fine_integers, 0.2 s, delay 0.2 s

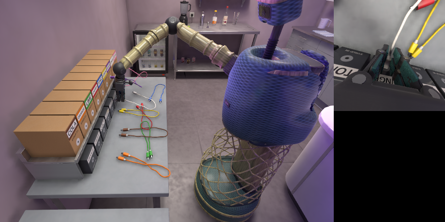R 836 -344 913, 11 -1 -99, 13 99 0, 15. Base. Camera 675 780 1637, -12 -78 -61, -99 15 1
83595,-34427,91286,2015,30280,-119,1508,0,0,0

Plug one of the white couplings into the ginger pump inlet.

84957,-34623,91339,2033,30129,-115,0,-14,0,-3
